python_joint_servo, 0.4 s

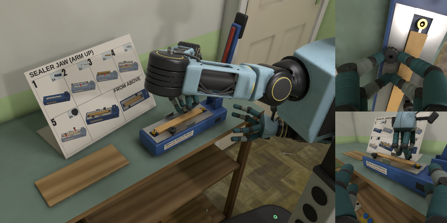R joints -28 11 -66 118 -66 -9 135, 206 196 92, 56 83 -2, 83 -56 1, 112, tips 19 -66 131, 19 66 131, -19 66 131, -19 -66 131. L joints -18 104 6 130 -87 72 -111, 351 326 84, 0 0 -100, -89 -45 0, 17, tips 20 16 130, 19 -17 131, -19 -6 127, -19 4 127. Torso joints 650. Base. Camera -430 750 757, 71 -33 -62, -39 -92 4
right.servo_j([-0.488, 0.198, -1.157, 2.061, -1.159, -0.163, 2.350])
right.gripper.move(0.112)
right.move_thumb(0.019, -0.066, 0.131)
right.move_index(0.019, 0.066, 0.131)
right.move_middle(-0.019, 0.066, 0.131)
right.move_ring(-0.019, -0.066, 0.131)
left.servo_j([-0.307, 1.819, 0.107, 2.275, -1.521, 1.259, -1.929])
left.gripper.move(0.017)
left.move_thumb(0.020, 0.016, 0.130)
left.move_index(0.019, -0.017, 0.131)
left.move_middle(-0.019, -0.006, 0.127)
left.move_ring(-0.019, 0.004, 0.127)
torso.move(0.650)
base.move(0.000, 0.000, 0.000)

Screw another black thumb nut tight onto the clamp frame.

left.servo_j([-0.325, 1.828, 0.123, 2.267, -1.512, 1.254, -2.008])
left.gripper.move(0.002)
left.move_thumb(0.018, -0.007, 0.120)
left.move_index(0.018, 0.017, 0.111)
left.move_middle(-0.019, 0.014, 0.114)
left.move_ring(-0.019, -0.017, 0.114)
